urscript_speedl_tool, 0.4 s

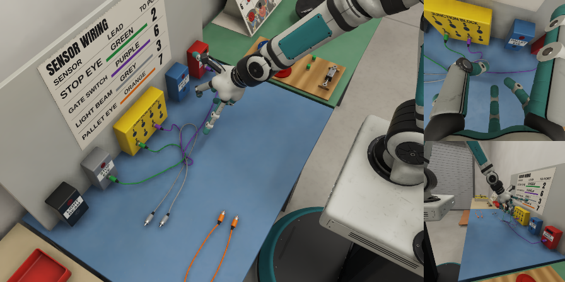R -14 785 719, -54 78 32, 83 43 35, 42, tips 0 -29 147, 113 -37 129, 17 23 147, -17 24 147, -113 -37 129. Base. Camera 958, -1 82 58, 100 1 0

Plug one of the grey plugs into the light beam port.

speedl(in_tool([-0.038, -0.033, -0.008, -0.02, -0.12, -0.10]), a=5)
rq_move(187)
set_thumb([0.000, 0.000, 0.000])
set_index([0.000, 0.000, 0.000])
set_middle([0.000, 0.000, 0.000])
set_ring([0.000, 0.000, 0.000])
set_little([0.000, 0.000, 0.000])
set_base([0.000, 0.000, 0.000])
